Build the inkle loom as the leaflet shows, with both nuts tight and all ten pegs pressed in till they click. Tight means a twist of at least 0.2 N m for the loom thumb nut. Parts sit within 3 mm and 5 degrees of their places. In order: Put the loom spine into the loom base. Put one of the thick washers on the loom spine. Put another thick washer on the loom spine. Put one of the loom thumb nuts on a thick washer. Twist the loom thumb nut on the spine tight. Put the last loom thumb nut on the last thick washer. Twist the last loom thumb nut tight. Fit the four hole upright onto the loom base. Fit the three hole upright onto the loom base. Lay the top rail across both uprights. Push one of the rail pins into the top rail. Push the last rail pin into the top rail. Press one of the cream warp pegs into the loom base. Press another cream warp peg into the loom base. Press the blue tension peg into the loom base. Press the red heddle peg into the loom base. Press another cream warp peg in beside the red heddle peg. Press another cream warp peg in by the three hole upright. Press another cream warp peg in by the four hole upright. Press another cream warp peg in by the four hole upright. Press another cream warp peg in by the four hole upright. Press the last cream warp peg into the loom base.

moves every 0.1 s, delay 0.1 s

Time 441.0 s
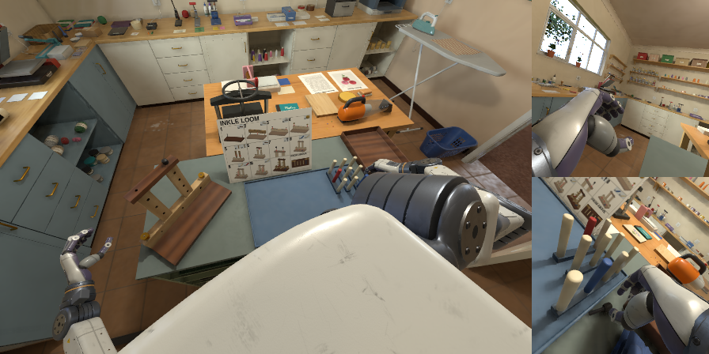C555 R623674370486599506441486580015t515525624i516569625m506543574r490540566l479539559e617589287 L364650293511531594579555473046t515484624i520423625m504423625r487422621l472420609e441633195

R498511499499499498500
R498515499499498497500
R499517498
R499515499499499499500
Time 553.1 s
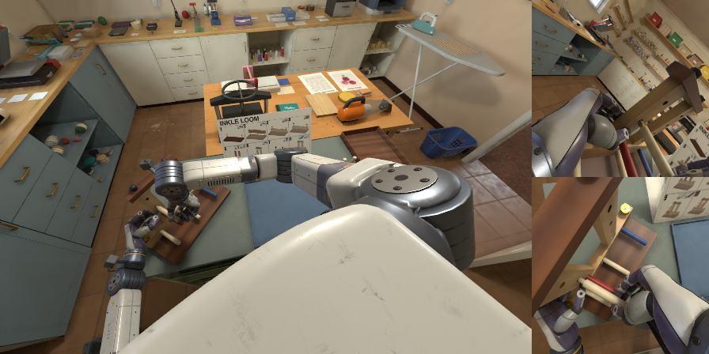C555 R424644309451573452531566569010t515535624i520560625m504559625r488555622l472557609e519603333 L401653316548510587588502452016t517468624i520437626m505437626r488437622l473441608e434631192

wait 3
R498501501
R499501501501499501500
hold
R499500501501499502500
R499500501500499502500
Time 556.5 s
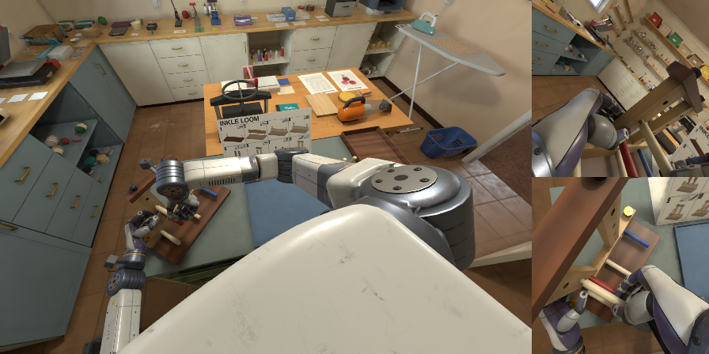C555 R423644310450572452528566570010t515535624i520560625m505559625r487554621l472557609e520603333 L401653316548510587588502452016t517468624i520437626m505437626r488437622l473441608e434631192

hold
hold
R499501501500500500500
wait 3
R499501501
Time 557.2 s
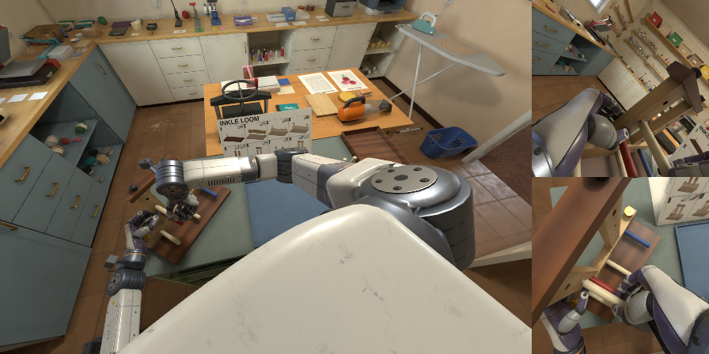C555 R423644310450572452528566570010t515535624i520560625m505559625r487554621l472557609e520603333 L401653316548510587588502452016t517468624i520437626m505437626r488437622l473441608e434631192

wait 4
Rt500509497i500495498m500496498
Rt499500500i500499500m500499500
Rt500498500i500502500m500502500r500502500l500502500
Rt500496500i500504500m500504500r500504500l500505500
Rt500494500i500507500m500507500r499514501l501508500
Rt500494500r500513501l500508500
Ri501502500l500508500
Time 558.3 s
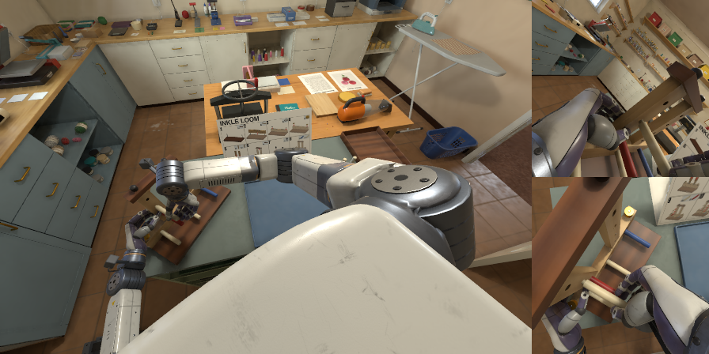C555 R423644310450572452528566570021t514529624i520566625m505565625r487562621l473563609e520603333 L401653316548510587588502452016t517468624i520437626m505437626r488437622l473441608e434631191

Rt501499500r501503500
R502500499r501500500
R506500495r500499500
R512500492
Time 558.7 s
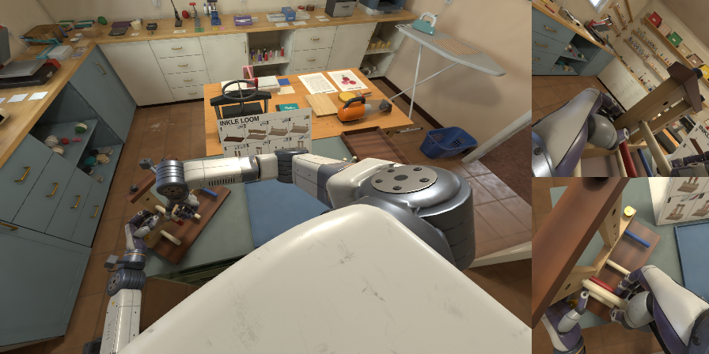C555 R423644310450572452528566570025t515527624i521567625m505567625r488568622l472569609e520604333 L401653316548510587588502452016t517468624i520437626m505437626r488437622l473441608e434631191

R517501490
R517500490
R511497489500500500500
R503494490
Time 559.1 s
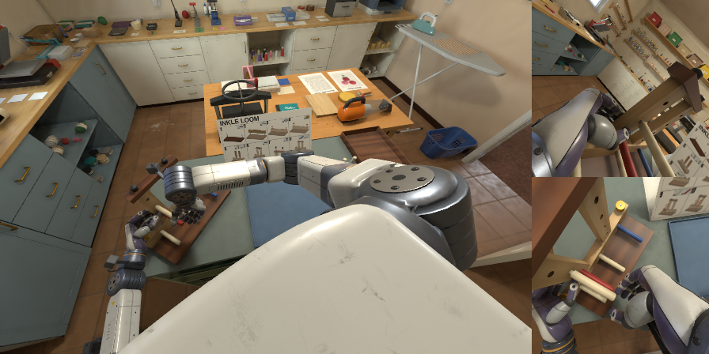C555 R430643305450572452528566570025t515527624i521567625m505567625r487567622l472569609e525605333 L401653316548510587588502452016t517468624i520437626m505437626r488437622l473441608e434631191

R497493491
R495495494
hold
hold
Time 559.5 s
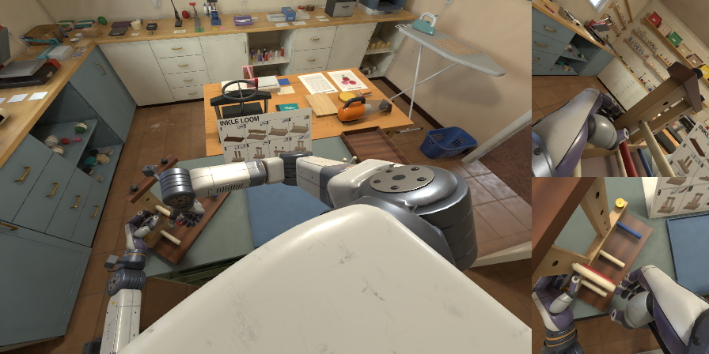C555 R430641302450572453528566570025t515527624i521567625m505567625r487567622l472569609e524606333 L401653316548510587588502452016t517468624i520437626m505437626r488437622l473441608e434631191

hold
R498501502
R497502503
R495501503 L501508499
R493500503 L502508499
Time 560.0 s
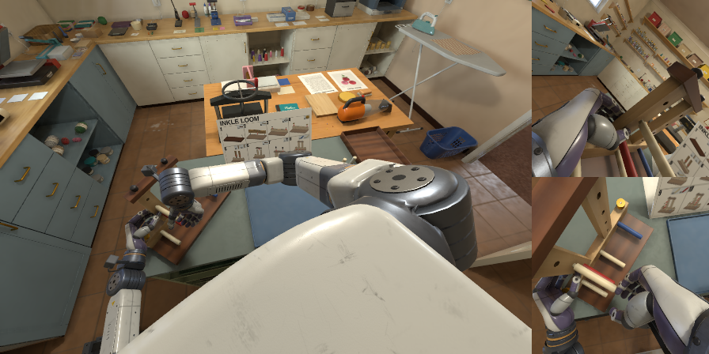C555 R429641302450572452528566570025t515527624i521566625m505567625r487567622l472569609e523606333 L401653316548510587588502452016t517468624i520437626m505437626r488437622l473441608e434631191

R492499504 L503508498
R491498505 L504508498
R490497506i501502501 L505508498
R490498506 L505508497
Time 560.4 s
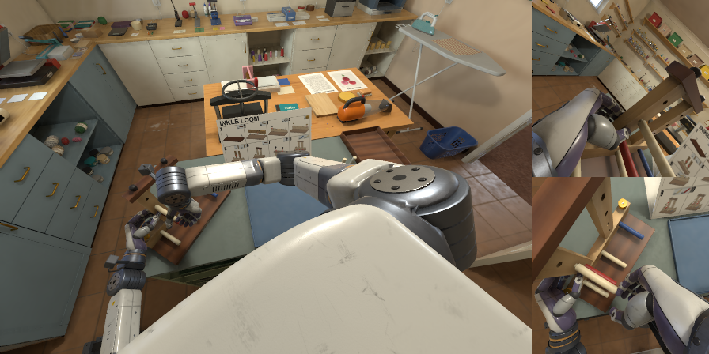C555 R427641303451572452528566570024t515527624i519565624m505567625r487567622l472569609e521605332 L401653316547510588588502452016t517467624i520436626m505436626r488437622l473441608e434631191

Ri502503501
R494499504i502504501
Ri503504501
hold
Ri504504501
R497499503i503505501
R501499500i504505501 L504508499
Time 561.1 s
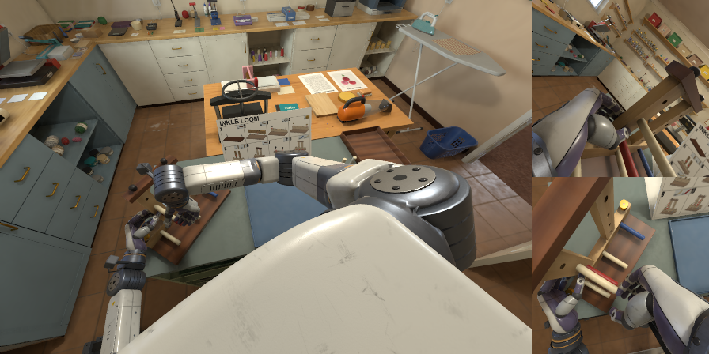C555 R426641303451573452529566570024t515527624i519565625m505567625r487567622l472569609e520605332 L401653316547510587588502452016t517467624i519436626m505436626r488436622l473441608e434631191

R510500499502499500500e510498505 L503508499
R523501499503497498500i504503501 L501508500
R538502504504494495500i502501501 L500508500
R551503511507490491500i498498500
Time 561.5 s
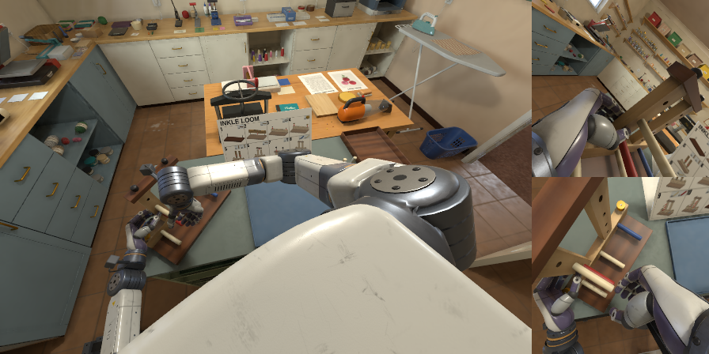C555 R431640303452574453528564571026t515527624i523570626m505567625r487567622l472569609e524604334 L402653316548510587587502452016t517468624i520437626m505437626r488437622l473441608e434631192

R558505519509487488500i497497499
R560506522510486486500e536482519
R561507522510486485500e537480518
R561506521510486485500e538479515
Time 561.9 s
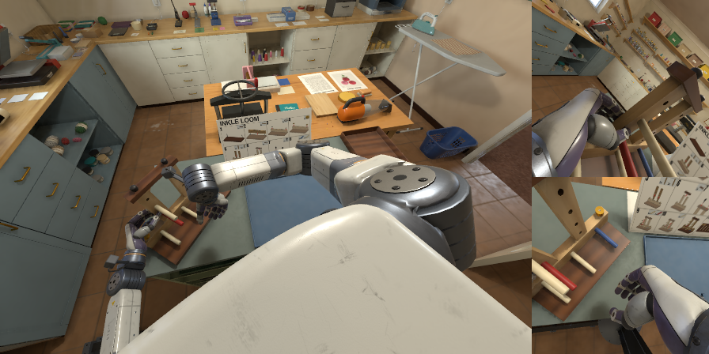C555 R454642309470585456524551582025t515527624i521567625m505567625r487567622l472569609e537600340 L401653316548510587588502452016t517468624i520437626m505437626r488437622l473441608e434631192

R561505522509485485500
R561505523510485485500
R560505523510486485500
R559504522510486486500
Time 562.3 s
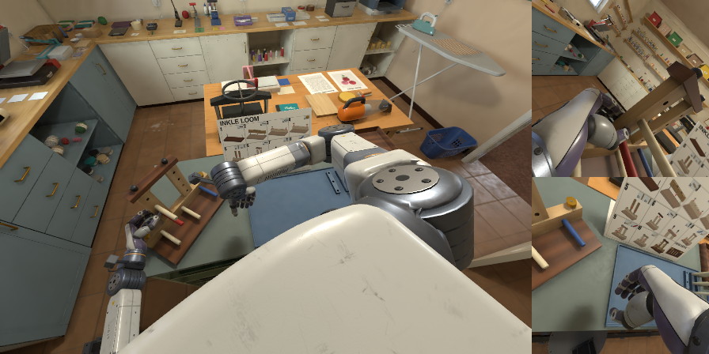C555 R480645318496594465515535592025t515527624i521567625m505567625r487567622l472569609e553592345 L401653316548510587588502452016t517468624i520437626m505437626r488437622l473441608e434631192

R559505522510486486500e540477501
R561506521510485485500e541476498
R561506521511484484500e539478494
R561507520513482482500e537480492
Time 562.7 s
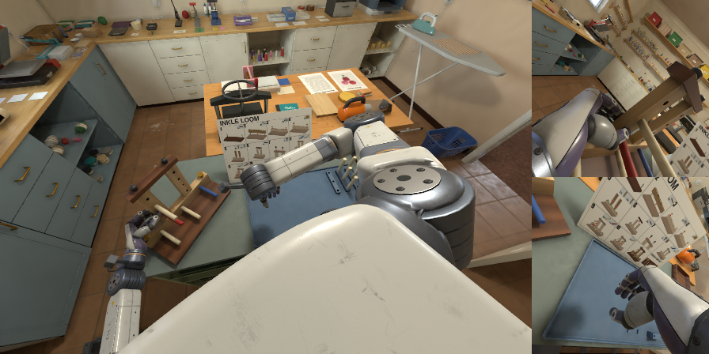C555 R505646327520596481502519598025t515527624i521567625m505567625r487567622l472569609e570583345 L401653316548510587588502452016t517468624i520437626m505437626r488437622l473441608e434631191

R562508520514481480500
R561507520515480479500
R561507521515479479500
R562507521515479479500 Li500520493m500509496
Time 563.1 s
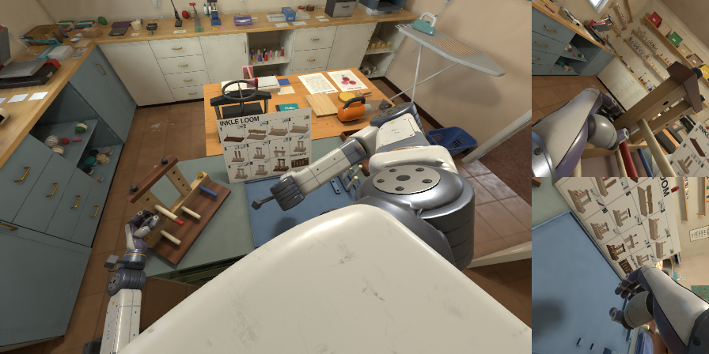C555 R531649336546588507479503598025t515527624i521567625m505567625r487567622l472569609e585575341 L401653316548510587588502452016t517468624i520437626m505437626r488437622l473441608e434631192

R564508521516479479500
R564509520516479479500
R563509519515478479500
R564508519515478480500
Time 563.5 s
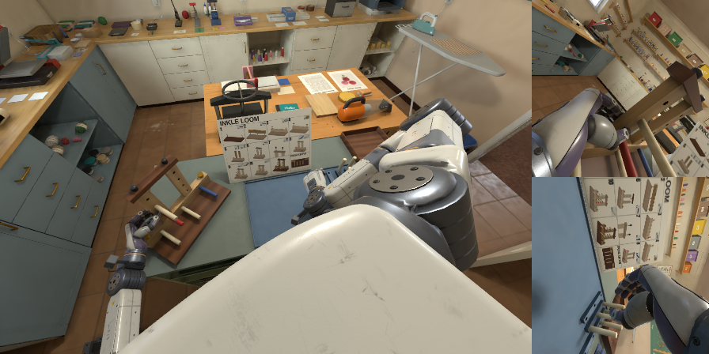C555 R558651346562567541450493587025t515527624i521567625m505567625r487567622l472570609e598568334 L401653316548510587588502452016t517468624i519437626m504437626r488437622l473441608e434631192

R565507519515479480500
R566508520515479480500
R559508518514481481500
R545507515511485485500
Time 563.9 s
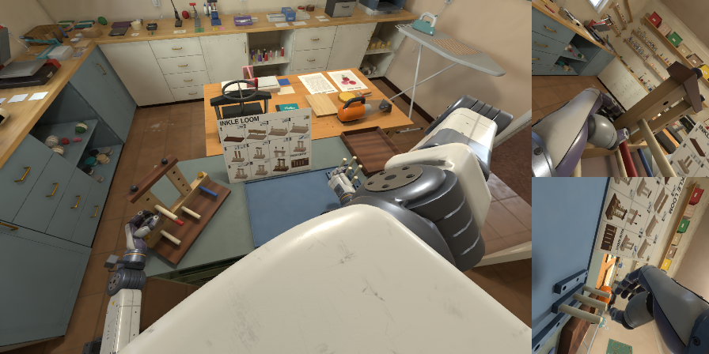C555 R584653354560537571426495567025t515527624i521567625m505567625r487567622l472569609e606563328 L401653316548510587588502452016t517468624i519437626m504437626r488437622l473441608e434631192

R527505510507490491500
R511503505
hold
hold
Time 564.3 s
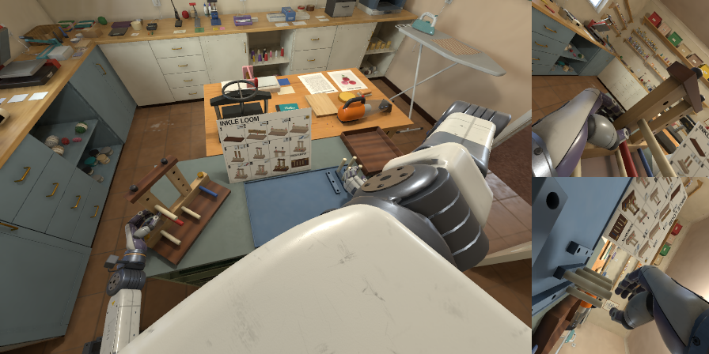C555 R597654359552520583415500553025t515527624i521567625m505567625r487567622l472569609e606565327 L401653316548510587588502452016t517468624i519437626m504437626r488437622l473441608e434631192

hold
hold
hold
R499499502
R499499502500500499500
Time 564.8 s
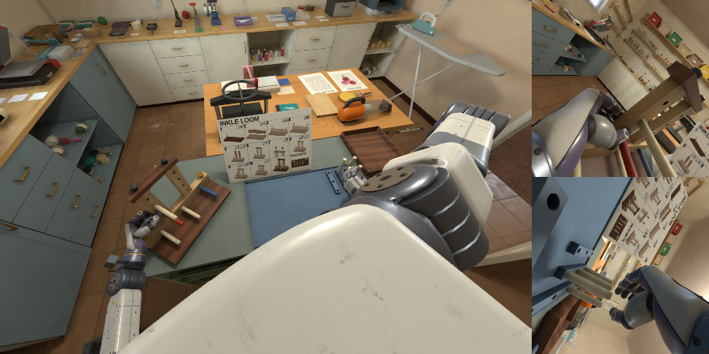C555 R597654359553520583416500554025t515527624i521567625m505567625r487567622l472569609e606565327 L401653316548510587588502452016t517468624i519437626m504437626r488437622l473441608e434631192

hold
hold
R499504501e501503498
R498508501
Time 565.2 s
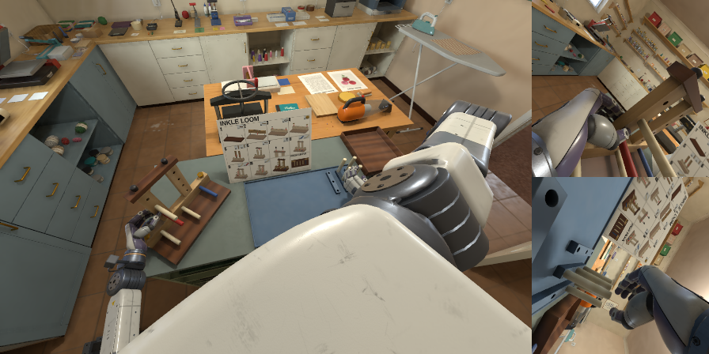C555 R597654359553520583416500554025t515527624i521567625m505567625r487567622l472569609e606564327 L401653316548510587588502452016t517468624i519437626m504437626r488437622l473441608e434631192

R498513501
R497516501
R497517500
R498515500
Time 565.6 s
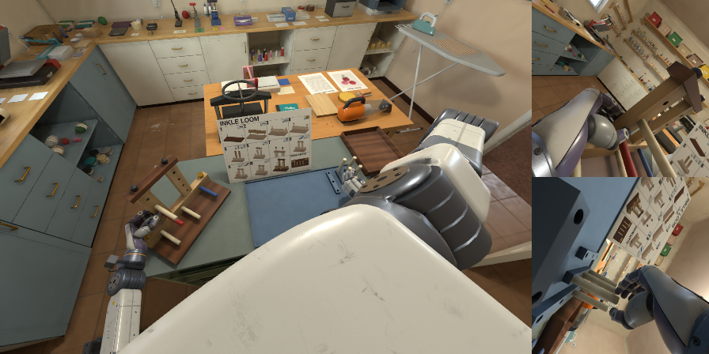C555 R597659359553520583416500554025t515527624i521567625m505567625r487567622l472569609e605569327 L401653316548510587588502452016t517468624i519437626m504437626r488437622l473441608e434631192

R499512501
R499508501
R499504501
hold
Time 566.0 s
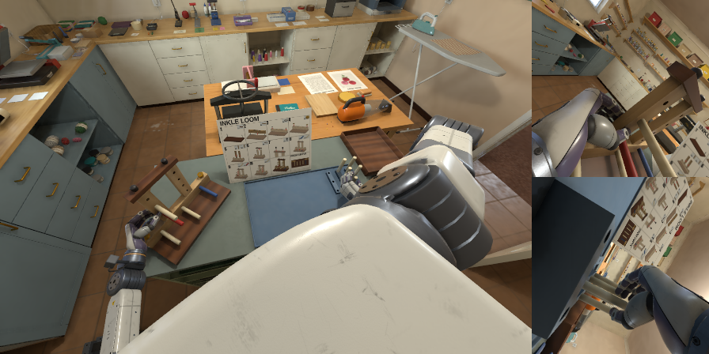C555 R597664359553520583416500554025t515527624i521567625m505567625r487567622l472569609e603574328 L401653316548510587588502452016t517468624i519437626m504437626r488437622l473441608e434631192

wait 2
Rt500505500i500490500m499490500r500495500l500495500
hold
Ri500495500m500495500r500495500l500495500
Rt500504500i500497500m500497500r500495500l500495500
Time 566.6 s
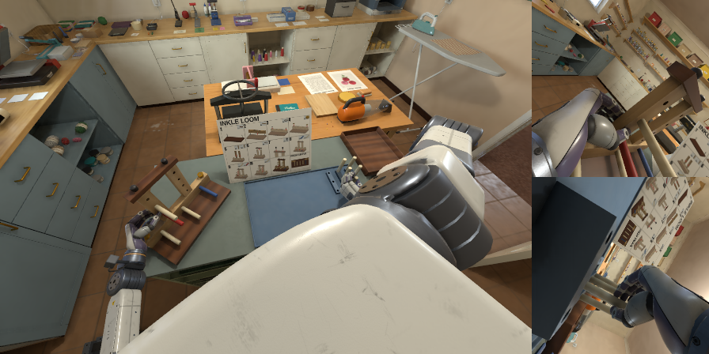C555 R597664359553520583416500554014t515530624i521559626m504559626r487563622l472565609e603574328 L401653316548510587588502452016t517468624i519437626m504437626r488437622l473441608e434631192

Rt500506498i500497499m500498499r500491500l500491500
Rt501516495i499490497m500494498
Rt503526489i499485494m501492496
Rt502523491
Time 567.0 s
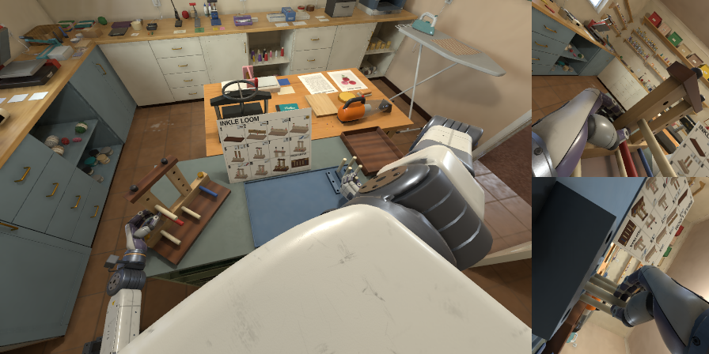C555 R597664359553520583416500554011t515533624i521559626m504559625r487555622l472557609e603574328 L401653316548510587588502452016t517468624i519437626m504437626r488437622l473441608e434631192

Rr500497500l500498500
Rt502521492m500492497
Rt501520493i499486495 Lt502471487m500508497r500503499
Rt501518493i499487495m500493497r500499499
Rt501517494i499488496
Rt501515495i499489496m500494497
R499498501t501514496
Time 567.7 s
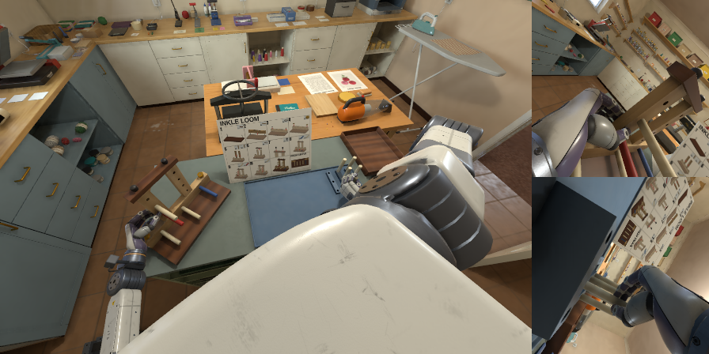C555 R597664359553520583416500554010t515533624i521559626m504558625r487553622l472554609e603574328 L401653316548510587588502452016t517468624i519437626m504437626r488437622l473441608e434631192

R499494501t501513496i500490497
R499489502m501495498
R498486501i500491497
R494481500499502501500t500513496
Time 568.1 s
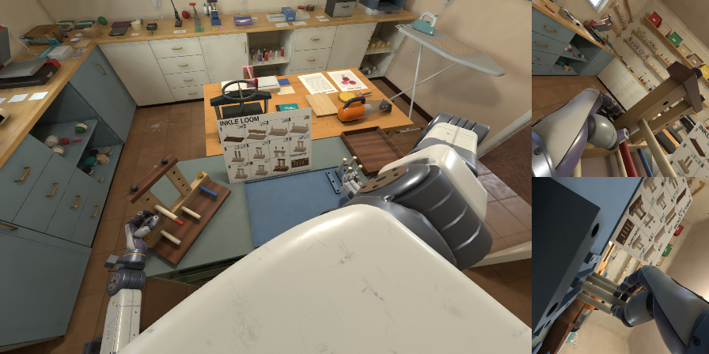C555 R597661359553520583416500554010t516533624i521558626m504558625r487553622l472554609e604572327 L401653316548510587588502452016t517468624i519437626m504437626r488437622l473441608e434631192

R487477498497504504500
R470479493493510509500
R452483488489516514500
R439486484486521518500i499492497
